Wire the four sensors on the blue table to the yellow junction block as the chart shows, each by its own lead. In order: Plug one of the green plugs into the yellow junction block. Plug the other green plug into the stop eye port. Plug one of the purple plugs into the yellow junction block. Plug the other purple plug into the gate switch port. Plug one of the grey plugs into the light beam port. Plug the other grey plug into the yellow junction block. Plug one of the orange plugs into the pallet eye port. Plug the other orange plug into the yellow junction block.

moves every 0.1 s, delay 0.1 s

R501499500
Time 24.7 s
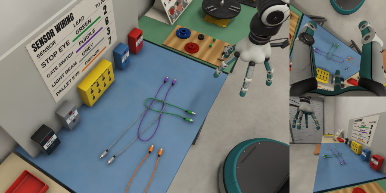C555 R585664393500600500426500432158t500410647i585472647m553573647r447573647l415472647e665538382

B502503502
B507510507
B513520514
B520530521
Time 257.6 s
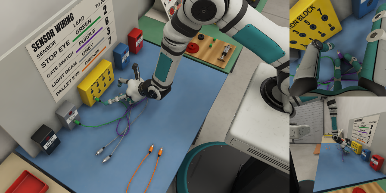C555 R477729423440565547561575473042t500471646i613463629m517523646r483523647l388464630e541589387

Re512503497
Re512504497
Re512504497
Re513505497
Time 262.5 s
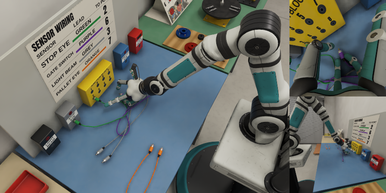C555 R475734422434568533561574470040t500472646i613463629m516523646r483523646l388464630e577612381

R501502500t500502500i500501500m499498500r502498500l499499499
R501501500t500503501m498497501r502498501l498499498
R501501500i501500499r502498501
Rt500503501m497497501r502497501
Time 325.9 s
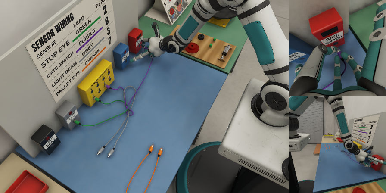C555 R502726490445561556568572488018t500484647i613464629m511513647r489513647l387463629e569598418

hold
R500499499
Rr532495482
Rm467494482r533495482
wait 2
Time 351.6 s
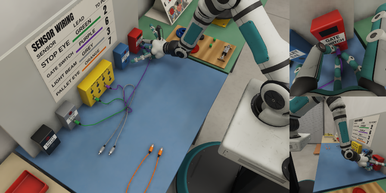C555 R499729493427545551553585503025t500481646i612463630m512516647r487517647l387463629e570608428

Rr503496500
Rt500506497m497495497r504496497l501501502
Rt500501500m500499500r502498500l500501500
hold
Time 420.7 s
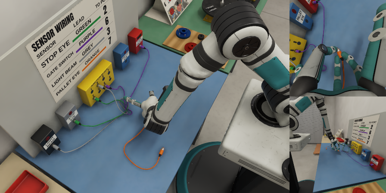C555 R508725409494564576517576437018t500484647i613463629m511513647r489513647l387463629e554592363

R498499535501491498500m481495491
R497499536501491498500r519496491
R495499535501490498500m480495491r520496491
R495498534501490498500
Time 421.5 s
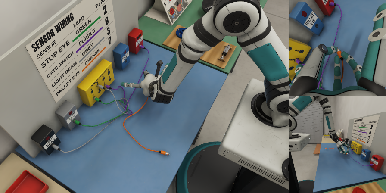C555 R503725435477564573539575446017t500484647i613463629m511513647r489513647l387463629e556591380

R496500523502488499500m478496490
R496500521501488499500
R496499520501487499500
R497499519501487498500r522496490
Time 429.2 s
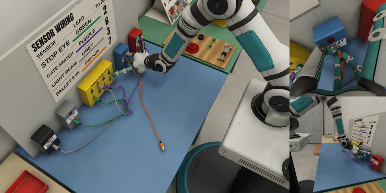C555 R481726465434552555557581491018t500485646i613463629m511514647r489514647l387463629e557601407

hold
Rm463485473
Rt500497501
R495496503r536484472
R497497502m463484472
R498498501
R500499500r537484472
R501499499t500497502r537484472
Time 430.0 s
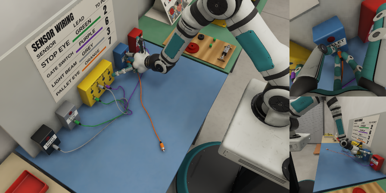C555 R481726465434552555557582492017t500484646i613463629m511512647r489513647l387463629e557601407

R502498499m462485472r537485472
Rt500498501m462487472r537486472
hold
Rt500499501m461488472r537487472
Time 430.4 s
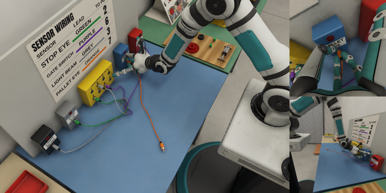C555 R481726465434551555557582492016t500483647i613463629m511511647r489511647l387463629e557601407

hold
R501497499501500501500t500498501m462489472r537489472
R501498500503499504500t500496500m462490472r537490472
R500499500504498507500t500497500r537489472
R500498500505497509500t500494500m464493474r536493474
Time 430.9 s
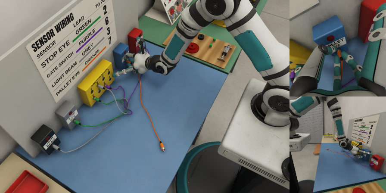C555 R481726465432547555554584495018t500482647i613463629m511511646r489512646l387463629e556603408

R500496499506497510500t500498500m463492474r536492474
R499496499506497511500t500497499m465495475r534495475
R499495499506497510500t500500499r535494476
R499495500506497509500t500497499m466497477r532496477
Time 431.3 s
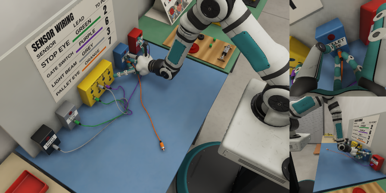C555 R481726465424534556543590503024t500478647i613463629m512514646r489515646l387463629e554608412

R500495500505497508500t500495500m468500479r530498479
Rt500494500m469502481r528498481
Rm501514505r502501498
Rm521514518r488503506
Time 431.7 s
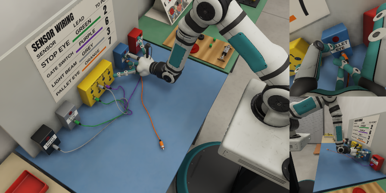C555 R480724464420525555535593509026t500473646i613463629m487508625r500521639l387463629e553610413

Rt500498501m525514520r485502507
Rt500499500m523513516r487502505
Rt500501500m516512510r493500502
Rt500500499m512509505
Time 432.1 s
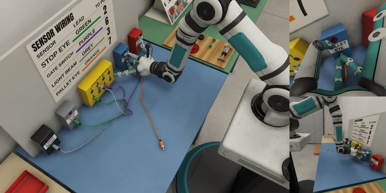C555 R481724465420525555535593509036t500472647i613463629m511519644r486523646l387463629e553611414

Rt500501499m510506503
Rm504501501r499500500
Rt500499501m499498499
Rt500499501m496497499
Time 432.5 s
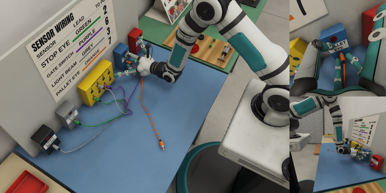C555 R481724465420525555535593509043t500472646i613463629m520525648r484523647l387463629e553611414

hold
hold
hold
R502496499
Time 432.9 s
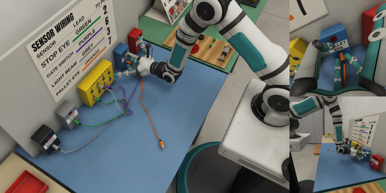C555 R481724465420525555535593509041t500472647i613463629m517523647r483523647l387463629e553611414

R503493497
R505489494m500501500
R508485492500499499500
R511481489501499495500
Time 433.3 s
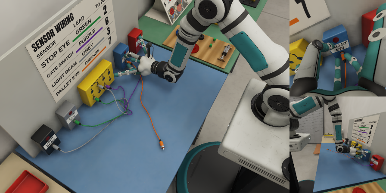C555 R482720462420525554535593509041t500471647i613463629m517523647r483523647l387463629e555607412

R513479486502499491500
R513482482503498487500
R512486480503496485500
R511490479504495484500
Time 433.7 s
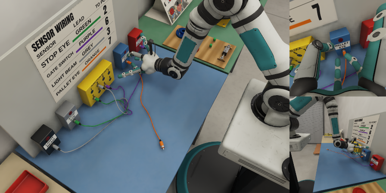C555 R488714455424537553551585514041t500471647i613463629m517524647r483523647l387463629e562594404

R510492479504494484500
R508494478504494485500
R507495478503493485500
R506496477503492485500
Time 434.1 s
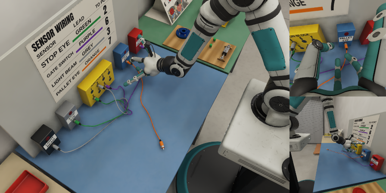C555 R491712446429550549567570524041t500471647i613463629m517524647r483523647l387463629e569586395

R506496478503492486500
R506498477503491486500
R507499477502490486500
R508500477502490487500
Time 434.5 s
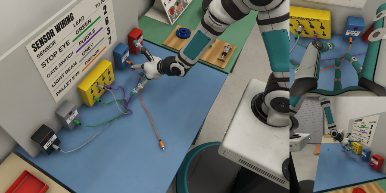C555 R494711434435564542576552539041t500471647i613463629m517524647r483523647l387463629e574580388

R509501477502490487500
R508501477501489487500
R508499478501488488500
R507499478501488488500
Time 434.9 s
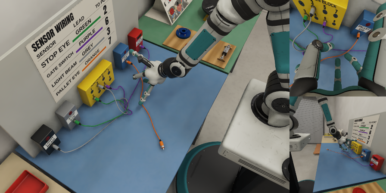C555 R498712424442574533577536553041t500471647i613463629m517524647r483523647l387463629e579577383

R507501477501488488500
R505501477500487489500
R505501477499486490500
R505500477499486490500
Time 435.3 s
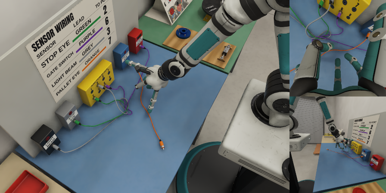C555 R499713415448582525571525566041t500471647i613463629m517524647r483523647l387463629e582575380

R506500477499487491500
R505499481499490493500
R504499489499494496500
hold
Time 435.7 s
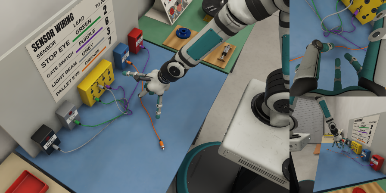C555 R502714407454587517563518576041t500471647i613463629m517524647r483523647l387463629e584574378

hold
hold
hold
R502499497500498499500
R503499493499496497500
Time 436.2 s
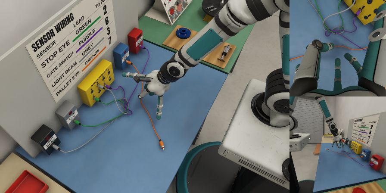C555 R502714407455588516562518576041t500471647i613463629m517524647r483523647l387463629e585574378

R504500487498493495500
R504500483497489493500
R505500480497487491500
R506500479497487491500
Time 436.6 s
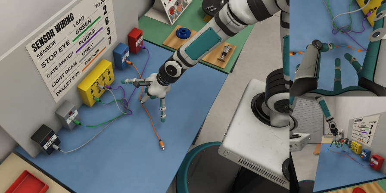C555 R504714398464593506551514585041t500471647i613463629m517524647r483523647l387463629e585574377

R506501479497487490500
R505501480497487490500
R506502480496487490500
R507502480495487491500
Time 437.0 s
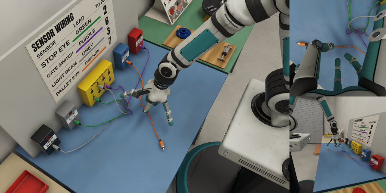C555 R506715390476597498537512592041t500471647i613463629m517524647r483523647l387463629e583575376

R508502481495487491500
R508501483494487492500
R509501484493487493500
R509501485492486494500
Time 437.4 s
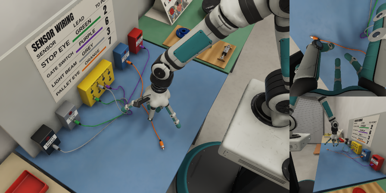C555 R510716381491598485518517597041t500471647i613463629m517524647r483523647l387463629e580576376

R509501485492486494500
R508502486491487495500
R508502487489488496500
R509503488488489497500
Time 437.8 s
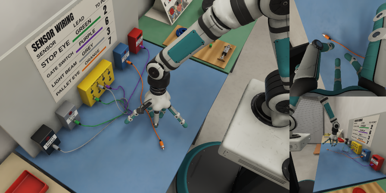C555 R513717375501596472503528596041t500471647i613463629m517524647r483523647l387463629e575578378

R508503489487489498500
R508503489487490499500
R507504489486491499500
R506505489485492499500
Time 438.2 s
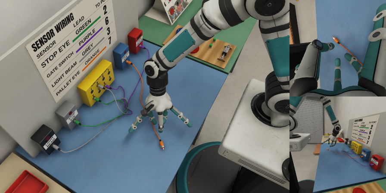C555 R516719369509588453489548587041t500471647i613463629m517524647r483523647l387463629e570581381

R505505489485493500500
R505506489485494500500
R504508489484495500500
R503511489484496499500
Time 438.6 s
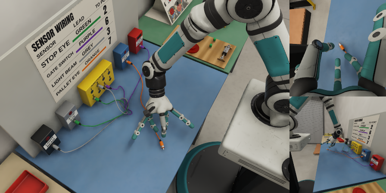C555 R518722364514577438482564575041t500471647i613463629m517524647r483523647l387463629e561588386

R501516490486497498500
R501521490489497497500
R501519493494498498500
R501512497498500499500
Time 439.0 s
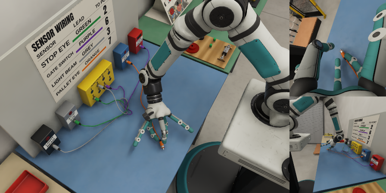C555 R518729360520565427482576563041t500471647i613463629m517524647r483523647l387463629e551598390

R502505500
R502501501500500500500
hold
hold
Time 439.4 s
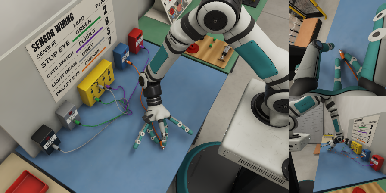C555 R518731360520565427482576563041t500471647i613463629m517524647r483523647l387463629e550599391

R501502500500499500500
R501505500500498500500
R501507500
R501507500t500502500m499498500r501499500
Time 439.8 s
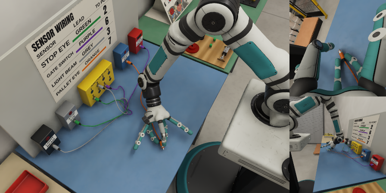C555 R518733360522565427481576562041t500471647i613463629m517524647r483523647l387463629e548601391

R502505500t500503499i499500501m499497499r501498499
R502503501t500506498i496502504m497495498r503495498l504501504
R501502501t500502500i500501500m499498500r501498500l499500500
R501502500i500500499m499500500r500501500
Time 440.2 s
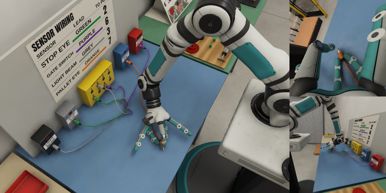C555 R518735360521565427481576562032t500476646i611464631m515519645r485519645l388464630e547602391

R501501500t500503499i499500500m498498499r502499499l500501500
R501502500t500507497i494501505m496496498r504496498l504501504
Rt500511495i495501504m494494497r506494497l507502506
R502502499t500509496i494502505m495495497l507502506
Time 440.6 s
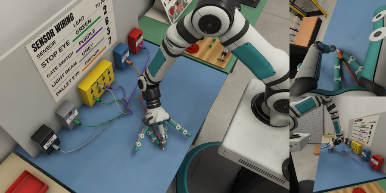C555 R518736360521565427481576563020t500484643i607465634m512514644r487514643l393465635e547603391

Rt500504499i494502505m496498499r504498499l507502505
R502500500t500502500i494502504m496497499r504498499l506502504
Rt500502499i494502504m495497498r505498498l504501503
Rt500503499i494502504m494496498r505497498l505502503
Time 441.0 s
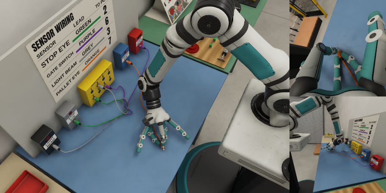C555 R518736360521565427481576562015t500487641i600467639m512512644r488512643l399467639e547603391

Rt500503499i493502504r506497498l505502503
Ri493502504l502501502
Rt500502500i493502504r506497498l503501502
Ri495502503m493497498r506497498l503501502
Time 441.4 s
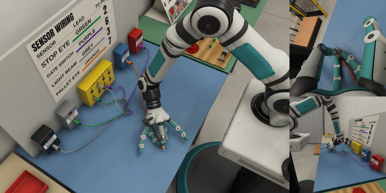C555 R518736360521565427481576562012t500490641i592470643m512510644r488510643l404469642e547603391

Rt500502500i496502502l501500500
Rm493497497r507497497l500500499
Rt500502499r507497497l501500500
Rm493497497l503501501
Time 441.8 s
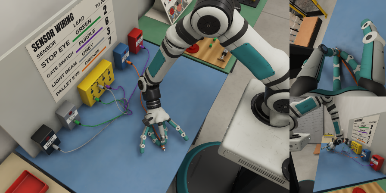C555 R518736360521565427481576562009t500492641i589471645m512509644r488509643l406469643e547603391

Rl505501502
hold
Rl503501502
Rl502501501
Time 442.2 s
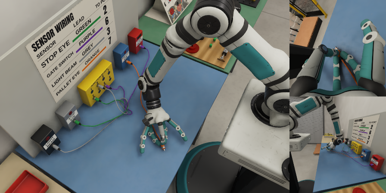C555 R518736360521565427481576562008t500493640i589471645m511508644r488509643l410471645e547603391

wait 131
Rm495498498r506497498l499500500
R501498500t500497502i506498497m496500499r504500499l493498497
R501497500t500491505i516495491m499505502r501504502l487496492
Rt500488506i519494488m501507503r499507503l483494489
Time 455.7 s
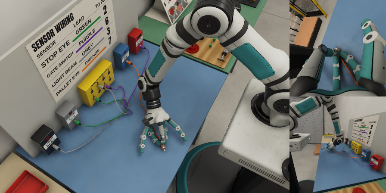C555 R518736360521565427481576562011t500490642i595469642m512509644r487509644l406470643e547603391

Rt500490505i516495489m501508503r499507503l485495489
R501499500i511496491m500507501r501506501l487496490
Rm499506501r502506501
Rt500499500
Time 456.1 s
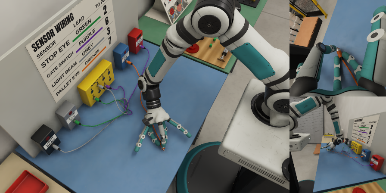C555 R518735360521565427481576562025t500480647i612464630m513516647r487516646l389464630e547603391

Rm498504501r502504501l498499498
hold
Rt500497500m499506500r501506501
Rm500507500r500507501
hold
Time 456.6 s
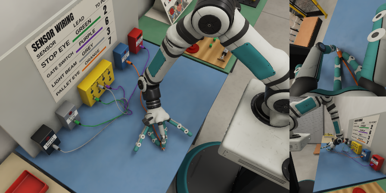C555 R518735360521565427481576562028t500478647i613463629m513517646r487517647l387463629e547603391

Rm500507501
Rr500506501
R501501500r500506501
R502502499t500502500m499502501r501501500
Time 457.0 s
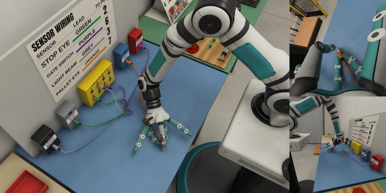C555 R518735360521565427481576562030t500477647i613463629m513518646r486518646l387463629e547603391

Rt500502499m500501500r501500500
Rt500506497i498501502m498498499r503497498l502501502
R502503499t500509495i495502505m495495497r505494496l505502504
Rt500511494i494502505m494493496r507492495l506502505
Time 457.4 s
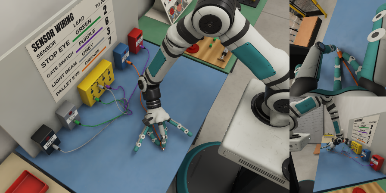C555 R518735360521566427481576563022t500482644i611464631m513515645r487515645l389464630e547603391

Rt500508496i494502505l506502505
Ri494502505l506502505
Ri494502505m494498498r506497498l506502505
Ri494502505l506502504
